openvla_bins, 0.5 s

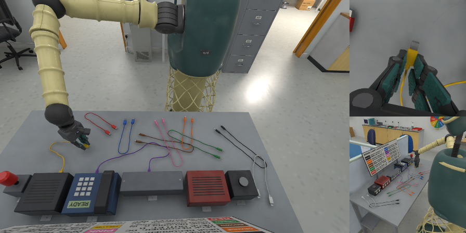R -464 137 786, -6 64 77, -39 69 -61, 15. Base. Camera 1593, 6 -64 -77

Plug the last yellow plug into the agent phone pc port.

147 143 114 125 168 176 0 128 128 128
